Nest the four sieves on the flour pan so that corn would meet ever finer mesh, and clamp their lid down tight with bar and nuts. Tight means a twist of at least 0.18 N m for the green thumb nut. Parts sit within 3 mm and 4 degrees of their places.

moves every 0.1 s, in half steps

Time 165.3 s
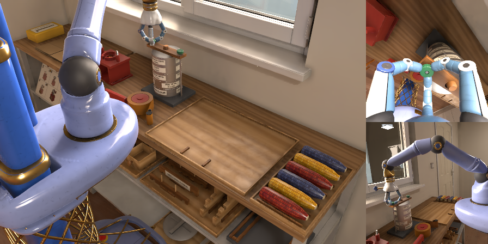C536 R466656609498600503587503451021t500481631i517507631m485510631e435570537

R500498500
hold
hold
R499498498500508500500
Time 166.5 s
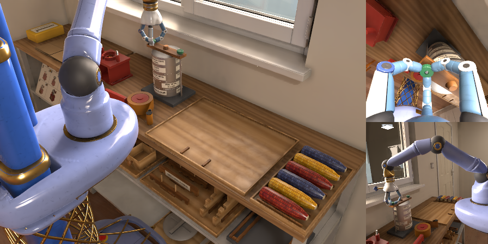C536 R466656609498600503585503447021t500480631i517508631m484509631e435570537

R500496500500486500500i501500500m499500500
R500490500500482500500t500499499i501501499m499500499
R502470499500476500500t500498499i501501499m499501499
R505454494500466500500t500497499i502501499m498501499
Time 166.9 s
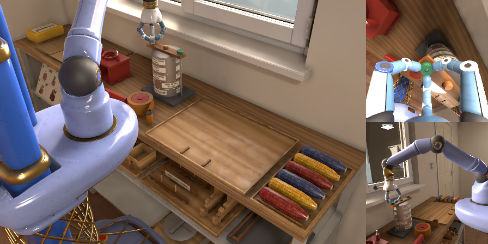C536 R466653609498600503592503461025t500478631i518509631m483510631e436569536

R515464483499436498500t500492501i507505501m492505501
R523482474499408498500i507505501
R530494470500394500500m494504501
R534496469500392500500t500498501i503503501m497502501
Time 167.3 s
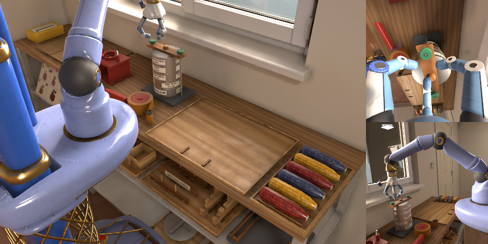C536 R470648605497600501599502513040t500471632i524513632m476514632e441564531

R533498467498392501500
R532498468498392501500
R533498470500392500500m499500500
R534498469500392500500
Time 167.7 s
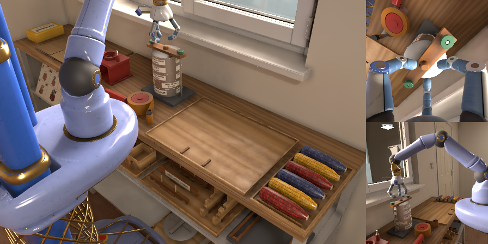C536 R478647597497600499548502588044t500470633i526515633m474515633e448560526

R534498469500392500500
R533498470500392500500
R533500470500392500500
R533500467498392501500
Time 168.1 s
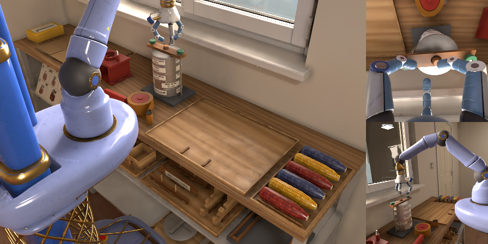C536 R485647590499600498467502594045t500470633i526515633m474515633e456557519

R533500467499392498500
R532502468500396500500
R527516472500418500500
R524532479500444500500
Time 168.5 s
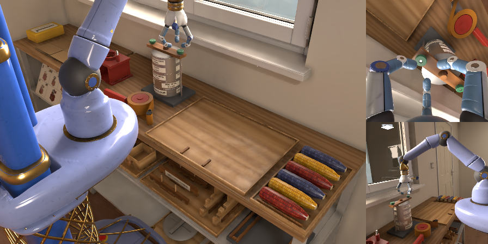C536 R492648584501600498414502552045t500470633i526515633m474515633e463556514

R514536488500472500500
R502530496500492500500
R500516500
hold
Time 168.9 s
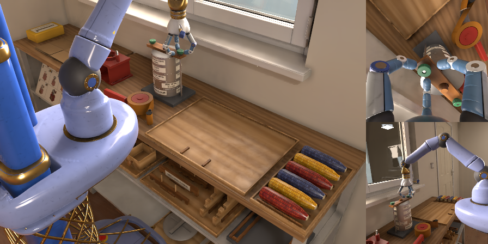C536 R494655582501600498406502534045t500470633i526515633m474515633e465558514

hold
hold
R500500500500504500500t500507500i495497500m505497500
R503500501500510500500t500513500i490494500m510495500
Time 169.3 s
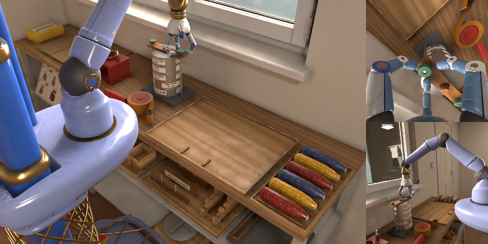C536 R494655582502600498407502537039t500473633i524514633m476514633e465558514

R504500502500518500500t500512500i490494500m510494500
R504500502500530500500t500507500i489494500m511494500
R501500502500546500500t500498499i499499499m501499499
R498500501500562500500t500502495i494497494m506496494
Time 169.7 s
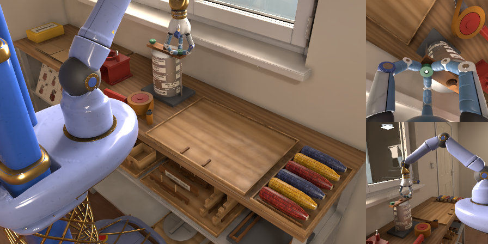C536 R495655582501600497421502562025t500478633i517509633m483511633e464558515

R500500500500580500500t500508493i487494489m511491489e476498514
R502498499500592500500t500512492i485493488m514490488
R499496498500596500500t500510494i486494490m512489490
R499496498500592500500
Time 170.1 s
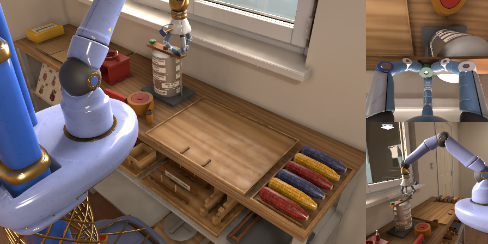C536 R495656582499600497479502598022t500480631i516508631m485511631e459558518

R499496498500580500500
R499496498500568500500
R499496498500562500500
R499496498500560500500m511488490
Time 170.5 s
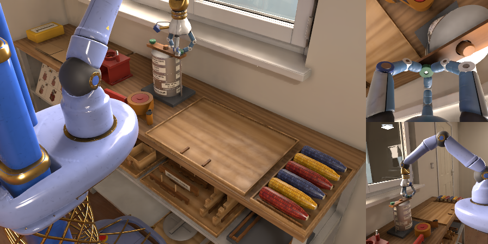C536 R495656583498600498531502595022t500480631i516508631m485511631e456558520

R498496497500560500500
R498496497500560500500
R499496498500560500500
R499496498500560500500
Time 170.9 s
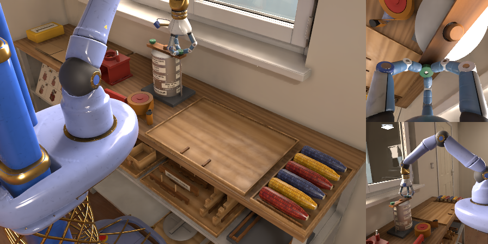C536 R496656583497600499570502571022t500480631i516508631m485511631e454558522

R499496498500560500500t500509495m511487490
R498496497500558500500
R498496497500544500500
R496496498500528500500
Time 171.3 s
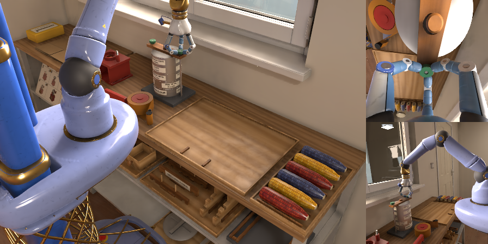C536 R496656583497600500590502543022t500480631i516508631m485511631e451559523

R496496498500522500500m510486489
R496496498500520500500
R496496498500520500500
R497496499500520500500
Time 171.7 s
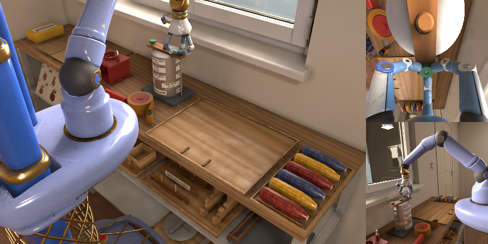C536 R496656583497600501597502526022t500480631i516508631m485511631e451559524

R497496499500520500500
R496496498500520500500m510485489
R496496498500520500500
R494496499500520500500
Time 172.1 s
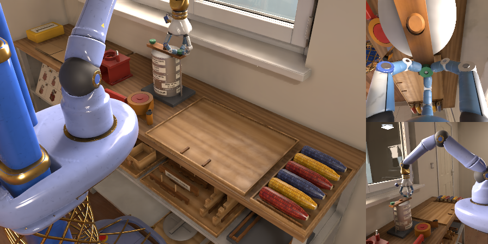C536 R496656583498600501599502511022t500480631i516508631m485511631e450559524

R499498498500494500500
hold
hold
hold
Rt500510494i487495491m510486489
